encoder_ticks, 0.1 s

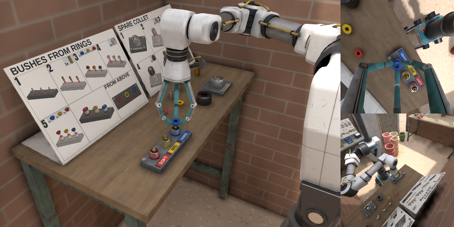R joints 94 29 -80 128 95 -98 -25, 444 3 72, 0 0 -100, -57 82 0, 26, tips 0 -20 199, 16 9 200, -16 9 200. Torso joints 284. Base. Camera 15 610 573, 50 -68 -54, -80 -60 0
3123,2374,1135,3501,3130,935,1760,26,0,-20,199,16,9,200,-16,9,200,284,0,0,2048

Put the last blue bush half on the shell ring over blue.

3120,2373,1133,3504,3126,937,1763,11,0,-16,199,11,6,199,-11,6,198,284,0,0,2048
